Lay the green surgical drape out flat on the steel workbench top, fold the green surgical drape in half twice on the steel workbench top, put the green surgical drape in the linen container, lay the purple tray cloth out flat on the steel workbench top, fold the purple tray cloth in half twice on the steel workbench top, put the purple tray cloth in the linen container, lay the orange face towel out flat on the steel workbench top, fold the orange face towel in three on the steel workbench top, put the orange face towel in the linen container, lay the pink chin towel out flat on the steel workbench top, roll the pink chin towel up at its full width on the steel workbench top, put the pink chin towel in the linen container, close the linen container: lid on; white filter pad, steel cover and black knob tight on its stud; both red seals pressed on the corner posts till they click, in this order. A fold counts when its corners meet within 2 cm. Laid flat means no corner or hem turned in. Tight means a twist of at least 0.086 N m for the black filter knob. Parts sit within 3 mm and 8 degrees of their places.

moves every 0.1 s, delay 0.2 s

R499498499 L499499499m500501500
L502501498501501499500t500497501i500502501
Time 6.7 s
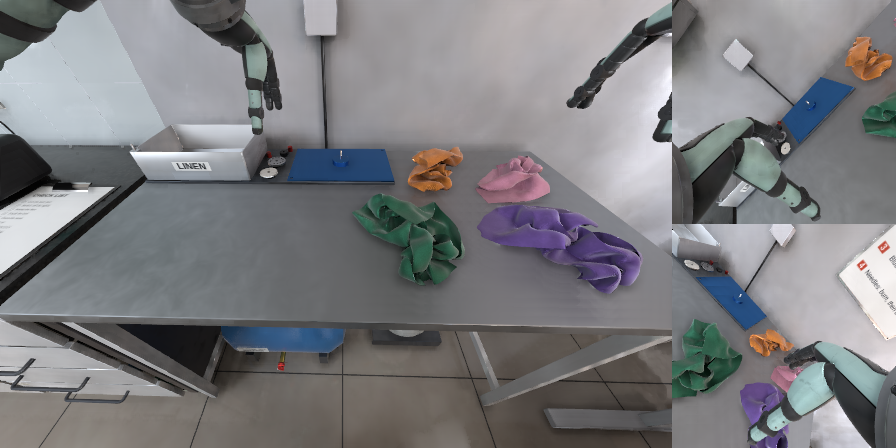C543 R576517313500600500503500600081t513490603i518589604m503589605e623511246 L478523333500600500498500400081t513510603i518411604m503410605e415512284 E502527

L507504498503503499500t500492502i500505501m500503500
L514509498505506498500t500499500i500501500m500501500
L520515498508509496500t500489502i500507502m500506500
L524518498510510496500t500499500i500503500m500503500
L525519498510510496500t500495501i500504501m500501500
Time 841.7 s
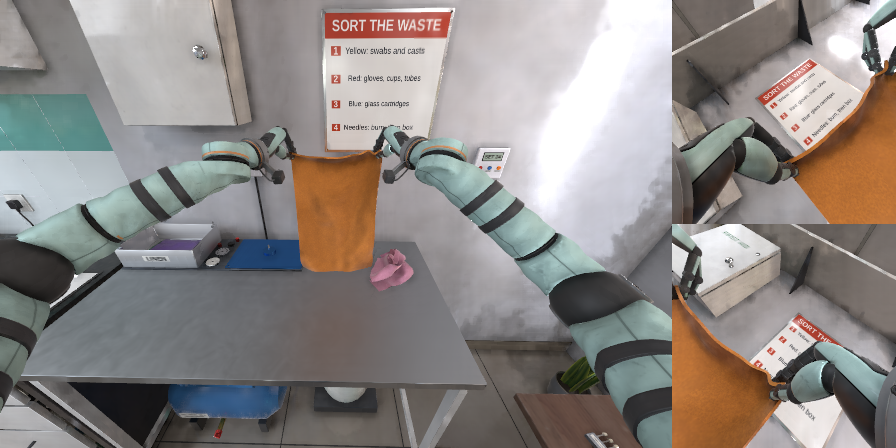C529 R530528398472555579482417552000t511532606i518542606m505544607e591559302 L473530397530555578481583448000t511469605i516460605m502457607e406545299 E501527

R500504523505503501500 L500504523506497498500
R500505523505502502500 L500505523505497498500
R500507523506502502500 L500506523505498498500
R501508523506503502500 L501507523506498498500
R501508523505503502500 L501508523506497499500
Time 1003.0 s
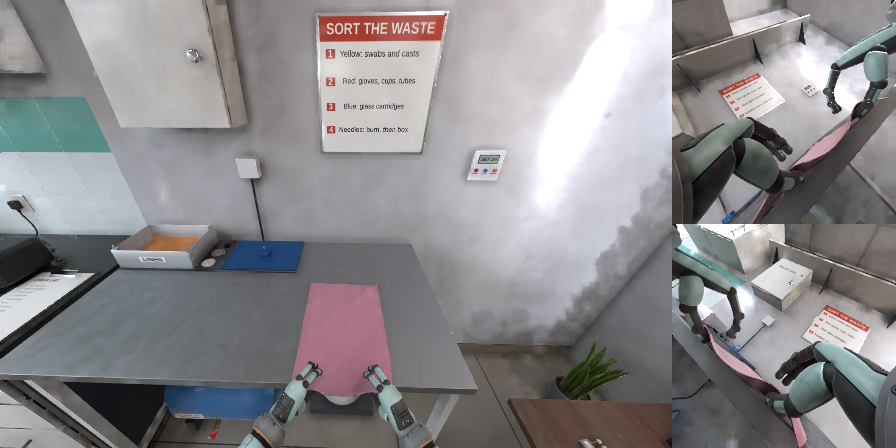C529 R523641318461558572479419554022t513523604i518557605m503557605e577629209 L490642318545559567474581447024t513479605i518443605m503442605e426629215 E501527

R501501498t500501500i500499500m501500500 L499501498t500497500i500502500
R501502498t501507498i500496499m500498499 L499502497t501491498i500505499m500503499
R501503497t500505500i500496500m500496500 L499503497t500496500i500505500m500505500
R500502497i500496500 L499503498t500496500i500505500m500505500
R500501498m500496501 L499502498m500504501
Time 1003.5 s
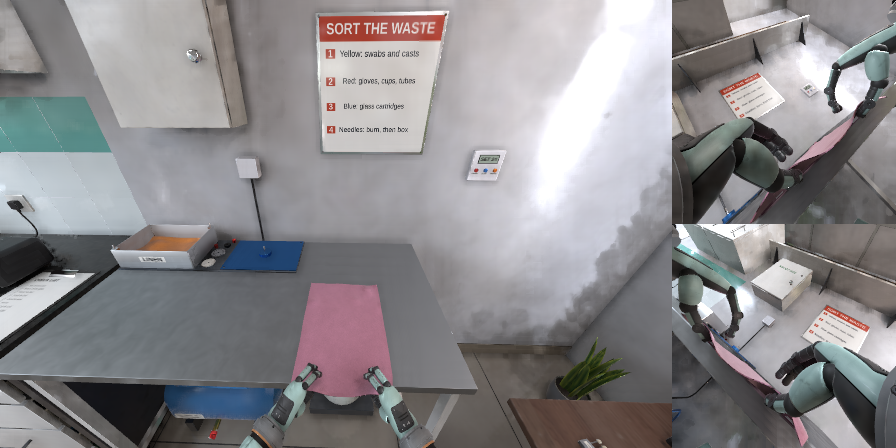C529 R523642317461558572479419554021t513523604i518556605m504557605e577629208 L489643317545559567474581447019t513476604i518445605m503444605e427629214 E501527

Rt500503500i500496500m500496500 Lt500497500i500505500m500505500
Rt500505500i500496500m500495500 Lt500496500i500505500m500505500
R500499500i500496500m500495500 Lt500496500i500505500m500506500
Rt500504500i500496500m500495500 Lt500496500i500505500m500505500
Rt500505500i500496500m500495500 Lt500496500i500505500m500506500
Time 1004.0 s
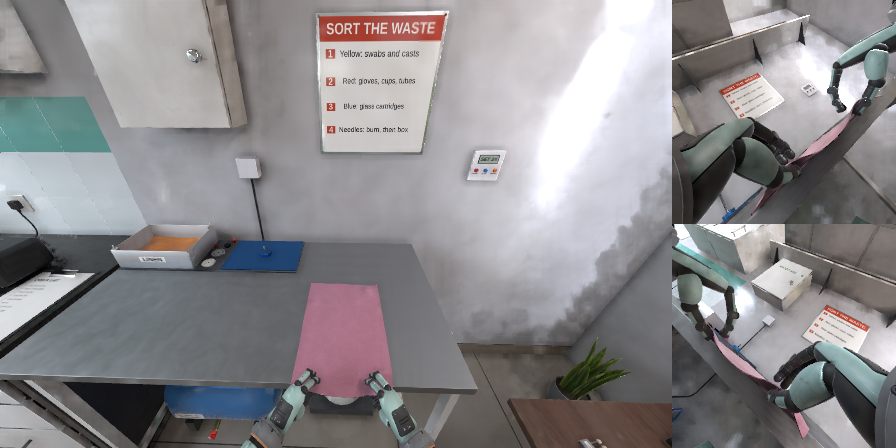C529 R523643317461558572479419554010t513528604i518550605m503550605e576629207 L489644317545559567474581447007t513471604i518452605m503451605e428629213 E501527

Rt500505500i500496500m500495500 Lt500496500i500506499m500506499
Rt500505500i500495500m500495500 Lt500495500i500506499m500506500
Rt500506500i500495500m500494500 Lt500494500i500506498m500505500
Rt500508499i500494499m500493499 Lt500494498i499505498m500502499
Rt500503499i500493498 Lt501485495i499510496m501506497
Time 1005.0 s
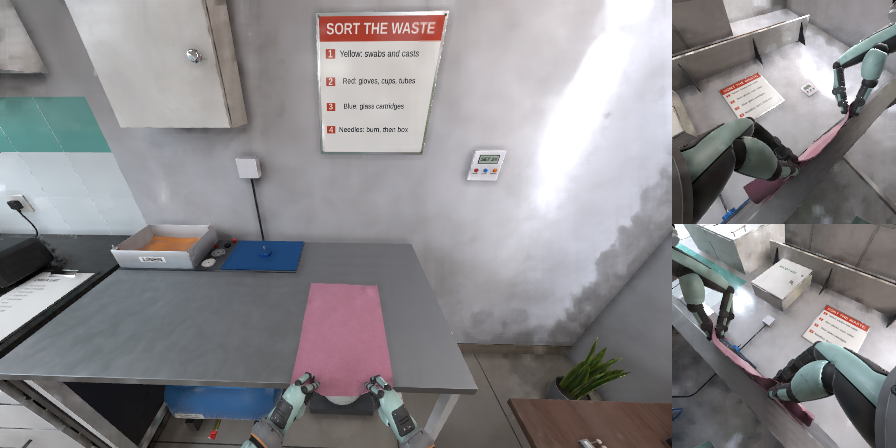C529 R523643317461558572479419554000t513532606i518544606m503543607e576629207 L489644317545559567474581447000t512469606i518459605m503460606e428629213 E501527

Lm500509495
hold
hold
R500497500497500500500 L500497500497499500500
R500496501493500499500 L501495501494499501500
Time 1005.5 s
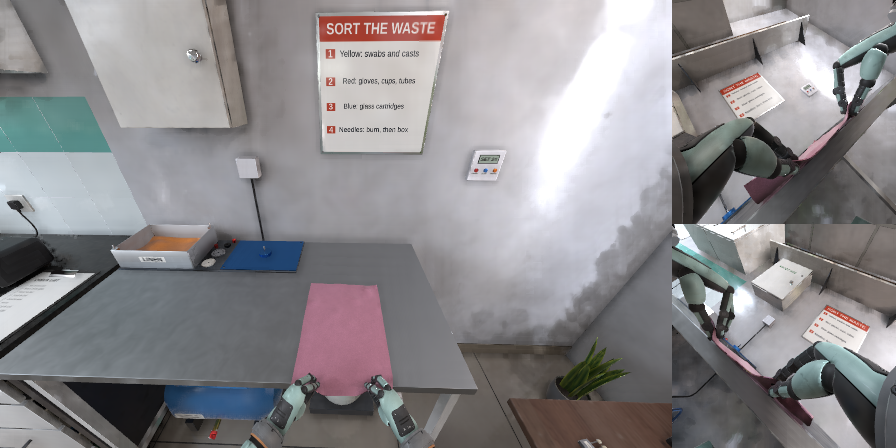C529 R523643317461558572479419554000t513533606i519544606m501543607e576629207 L489644317545559567474581447000t513468606i519459605m507459607e428629213 E501527

R500494502489501498500 L501493503490499502500e458493533
R499492503486501498500e532496525 L500492504486499503500
R499492504485501498500e531495530 L499493504485498504500
R500493504485502498500e525495531 L500493503485498504500
R501492503485503498500e516497529 L501492503485498504500
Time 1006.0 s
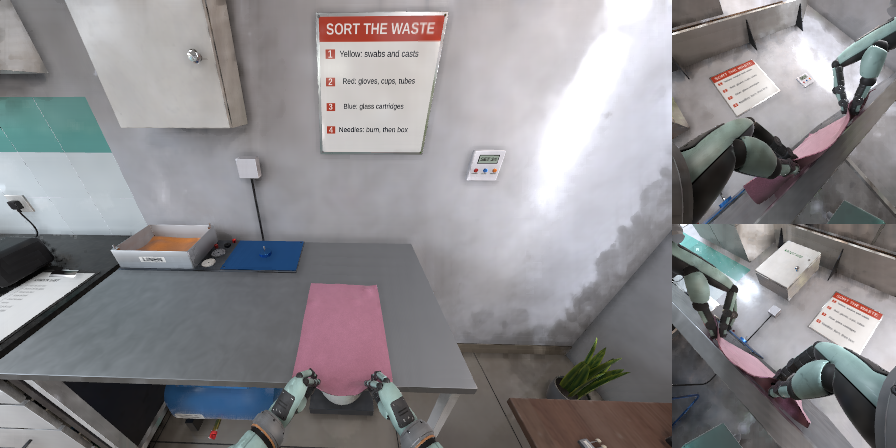C529 R523641317463569562478429566000t513533606i519544606m501543607e587628215 L489642318542569559473572436000t513468606i519459605m507459607e412626226 E501527

R501491503484503499500e508498526 L501492504484498503500
R500492504484503499500 L501492504484497502500
R500492505485504499500 L500492505485496502500
R500492506485504500500 L500492507485496502500
R500493507485504500500 L500493507485496502500
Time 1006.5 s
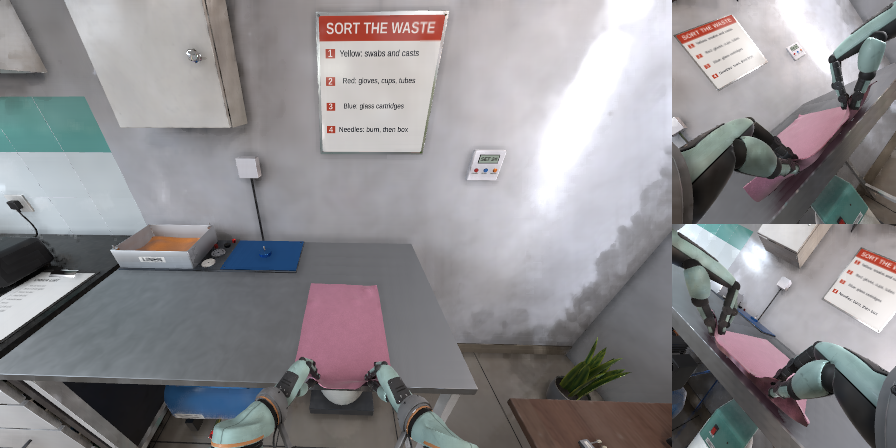C529 R523639319468585541480452585000t513533606i519544606m501543607e594626229 L489639319535585538473548417000t513467606i519459605m507459607e406622243 E501527

R500495508485504499500 L501494507485496501500
R500496508485505499500 L501496507485495501500e512499523
R500497508485505500500 L501497508485495502500
R500498508485504500500 L501498509485496502500
R500498509485504500500 L501498508485496501500
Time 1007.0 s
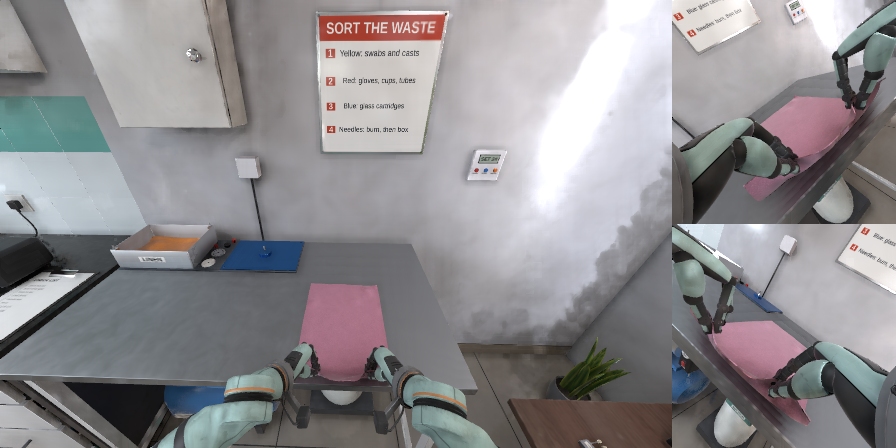C529 R524637322470594515489481598000t513533606i519544606m501543607e585628243 L489637322531594512481519404000t514467606i519458605m507458607e412621257 E501527

R500498509485505500500 L501498508485495501500
R501499509485505499500 L501499509485496502500
R501499509485504499500e487494525 L500499510485496502500
R500500510485503500500e495490527 L500500510485496502500
R500502510485503500500e499488528 L501502510485496502500
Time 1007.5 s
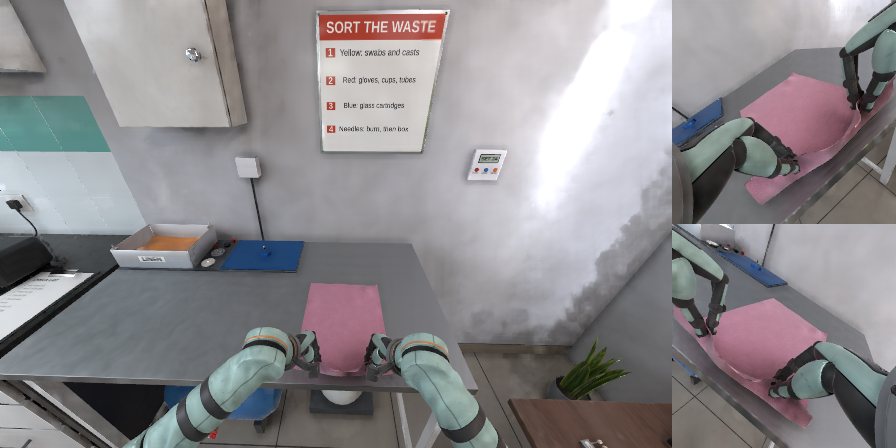C529 R524637327471595489497510599000t513533606i519544606m501543607e575627255 L490637327528595487488490401000t514467606i519458605m507458607e420619269 E501527

R501505511485504500500e498488526 L501504511485496501500
R501505510486504500500e499488523 L500505510486497501500
R501503507490502500500e499490518 L500504507490498501500
R501502504494501500500 L500502504494498501500
R500500501497501500500 L500500501497499500500
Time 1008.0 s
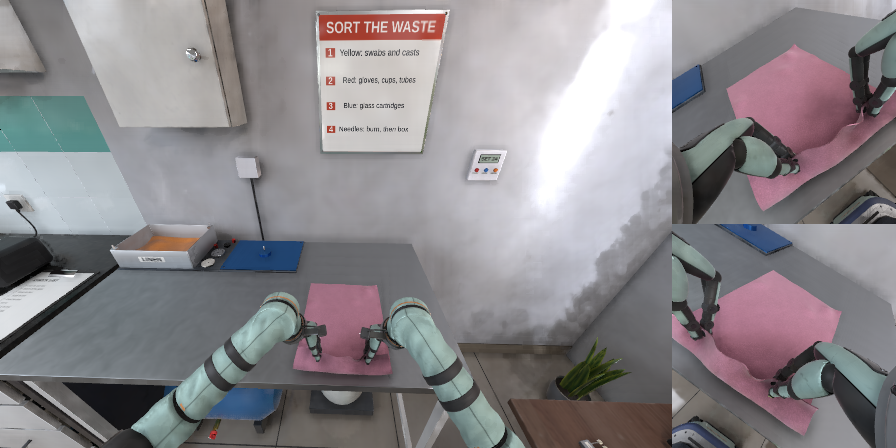C529 R524640331469589467503536593000t513533606i519544606m501543607e574622266 L490639332528589464495464407000t514467606i519458605m507458607e425615277 E501527

hold
hold
R500499499
hold
hold
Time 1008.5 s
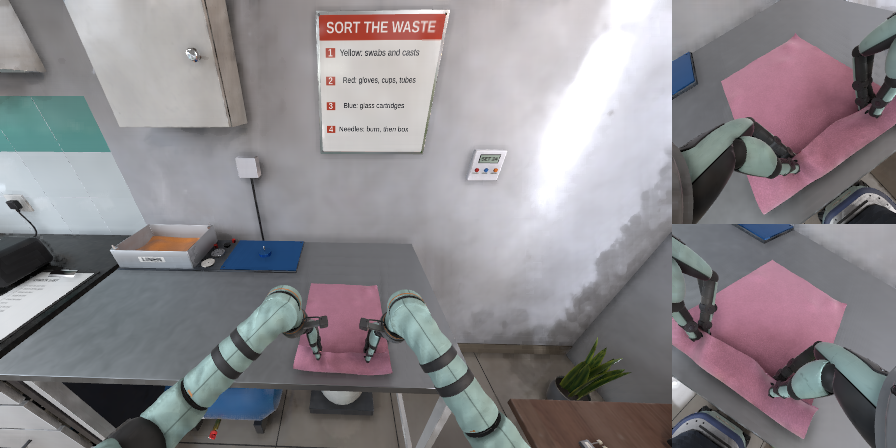C529 R524641332469587462504541591000t513533606i519544606m501543607e574620269 L490640333528587459496459409000t514467606i519458605m507458607e427614279 E501527

R501499500t501524491i498485494m503490495 L500499500t501478491i497514494
R501500502t501517494i498490496m503493496 L500500502t500484494i498509496m497507495
R500501503501500500500t500502498i500501499m502501498 L500501503501500500500t499497497i499497500m497498497
R500501504502500500500t500502499i503500500m501500499 L500501504502500500500t499497499i499499500m498499498
R500500504506500500500t499497498i502505499m501506498 L500500504507500500500t499502499i499491501m499493499
R501499503512500499500t499502498i501503500m501502499 L501499503512500500500t500498499i499495500m499496500
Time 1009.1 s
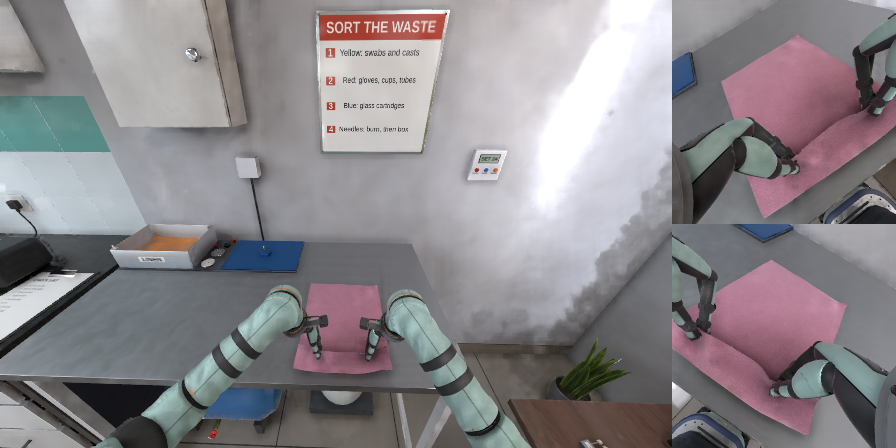C529 R524642334469587463504540591000t513533606i517544606m503543606e574620270 L490641334528587460496459409000t513468605i518457606m504458605e427614279 E501527

R501498503515500499500t499496498i501507498m501507500 L501498502514500499500t501504498i499489497m499492500
R500497503515500499500t500498499i500503499m500502500 L500498503514500499500t501500499i500497499m500499500
R500499502511500500500t500493500i500507499m500507500 L500499502512500500500t500506500i501494498m500495500
R500499502507500500500t500489501i500510501m500511500 L500499501508500500500t500510500i501491500m500492500
R500499501504500500500t500488501i500511501m500512501 L500499501504500499500t500513500i500488500m500488500
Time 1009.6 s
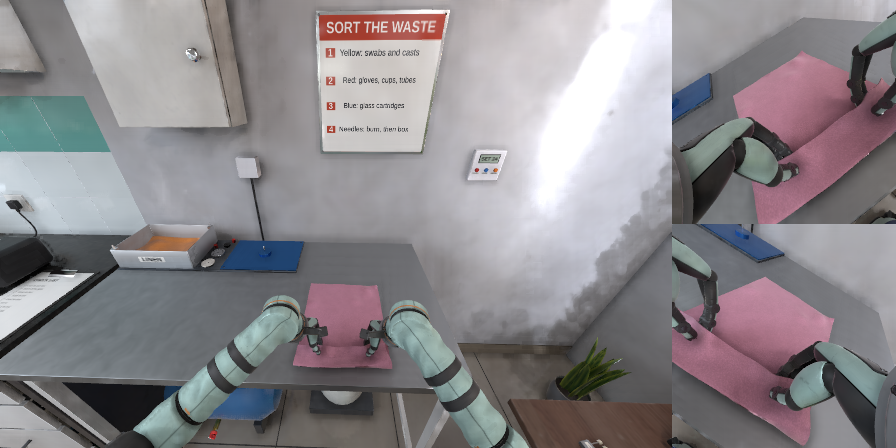C529 R524642337470594481504521598005t512531604i518549605m504548605e577622265 L490641337529593478496478403006t513470604i517451605m503451605e425617275 E501527

hold
Rm500504500 Lt500505500
hold
hold
hold
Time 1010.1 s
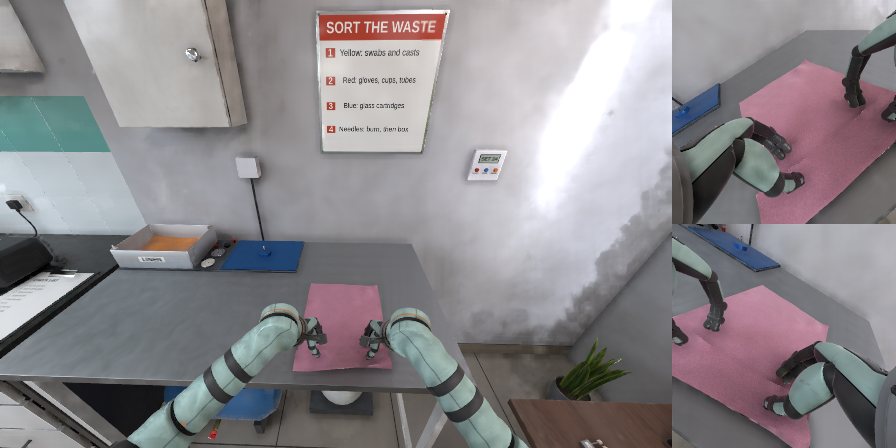C529 R524642338470595488504514599029t512519605i518560605m504560606e578623263 L490641338529594485496486401030t513482604i517439605m503439605e424618273 E501527

R500497498499500500500t500497500i500503500m500503500 L500498498499500500500t500502500i500498500m500498500
R500496498498500500500t500498500i500502500m500502500 L500496498498500500500t500504500i500497500m500497500
R500495498496500500500t500493500i500507500m500507500 L500495497497500501500t500507500i500494500m500494500
R500495497495500500500t500498500i500501500m500501500 L500496495497500501500t500503500i500498500m500497500
R500497494499500500500t500494500i500506500m500506500 L500497492500500500500t500507500i500493500m500493500
R499499492504500500500t500498500i500501500m500501500 L500499490504500499500t500502500i500498500m500498500
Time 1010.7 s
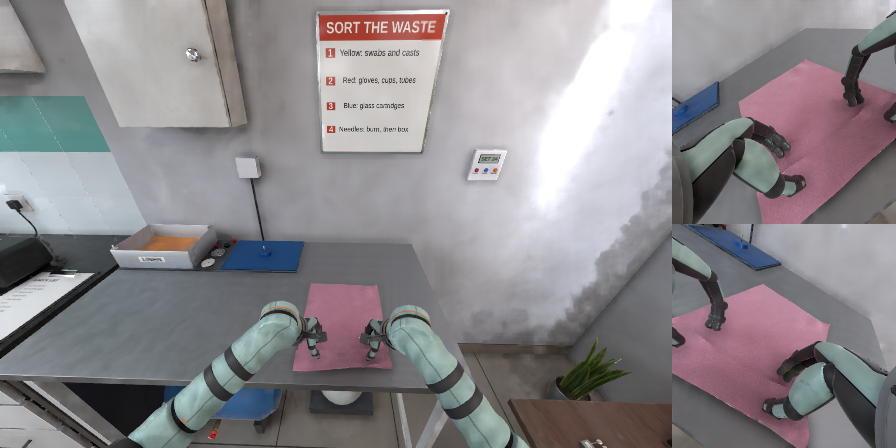C529 R524641337470594484504518598035t512516605i518563606m504564605e577622265 L490641337529594482496483402037t512485604i517436605m503436605e424617274 E501527

R500500491506500500500t501493500i500507500m500507500 L500501490506500499500t500507500i500493500m500493500
R500502492507500500500t501498500i500501500m500501500 L500502490507500500500t500509500i500492500m500492500
R500504494510500500500t500494500i500506500m500506500 L500503492509500500500
R500505496511500499500t500498500i500502500m500502500 L500504495511500500500i500495500
R500504497509500499500t500492500i500507500m500507500 L500504496509500500500m500498500
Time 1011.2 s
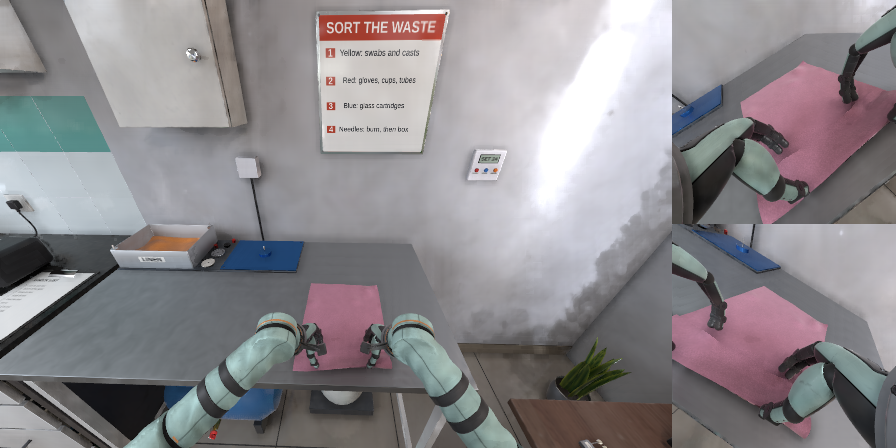C529 R524641334470595490504512599048t513509605i518570606m503570605e579624260 L490641333529595489496490401053t512493604i518428605m503428605e422620269 E501527

R500502498507500500500t500489500i500510500m500510500 L500503497506500499500
R500501499
Rm500506500
hold
hold
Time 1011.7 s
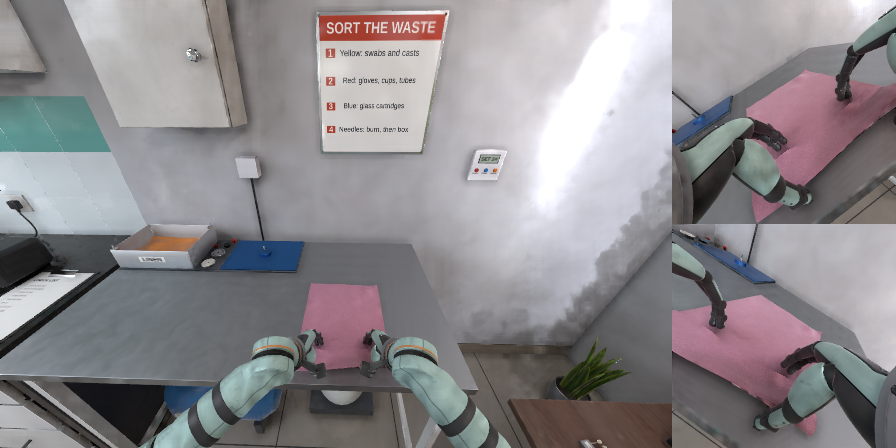C529 R524643334471596504504497600070t513498605i518580606m503580605e582626255 L490643332530595502496503400063t512499604i518423605m503423605e420622263 E501527

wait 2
L499499499
R500499499
R500500499 L500500499
R500500499
R500500499 L500500499
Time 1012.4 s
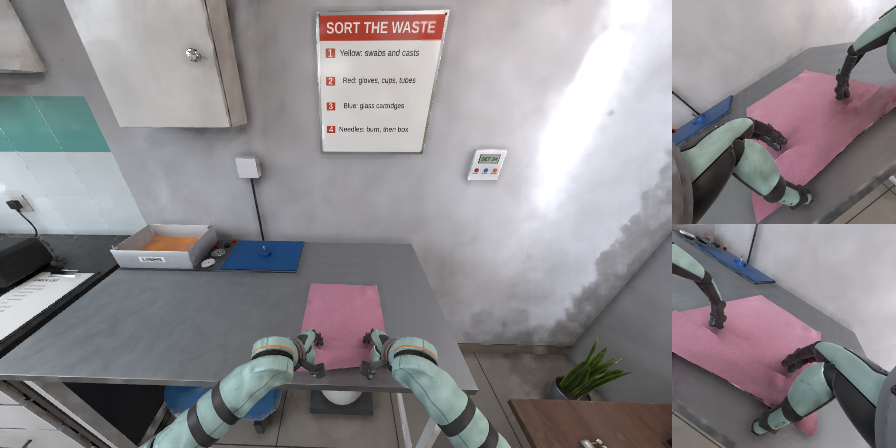C529 R524643334471596504504497600073t512496605i518582606m503582605e582626254 L490644332530595502496503400063t512499604i518423605m503423605e420622263 E501527

R500500499
R500499499
R500498499
hold
hold
hold
